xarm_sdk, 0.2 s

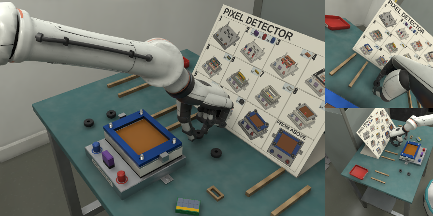R 649 -142 33, 0 0 -100, 97 -24 0, 8, tips 22 47 176, 22 89 177, 9 63 89, -15 61 79, -32 59 72. Base. Camera 68 -517 611, 61 52 -59, 64 -77 -2
arm.set_servo_cartesian([648.6, -142.2, 33.2, -180.0, 0.1, 75.9])
arm.set_gripper_position(50)
arm.move_thumb(21.9, 47.1, 176.4)
arm.move_index(21.7, 89.2, 177.3)
arm.move_middle(8.8, 63.5, 88.7)
arm.move_ring(-14.7, 61.3, 79.4)
arm.move_little(-31.8, 59.4, 72.4)
base.move(0.0, 0.0, 0.0)

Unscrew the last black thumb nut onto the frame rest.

arm.set_servo_cartesian([649.3, -141.7, 31.2, -180.0, 0.1, 75.8])
arm.set_gripper_position(0)
arm.move_thumb(23.1, 56.5, 174.1)
arm.move_index(22.5, 80.9, 175.1)
arm.move_middle(8.7, 63.6, 88.8)
arm.move_ring(-15.0, 61.7, 79.0)
arm.move_little(-31.2, 59.3, 72.6)
base.move(0.1, 0.0, 0.0)
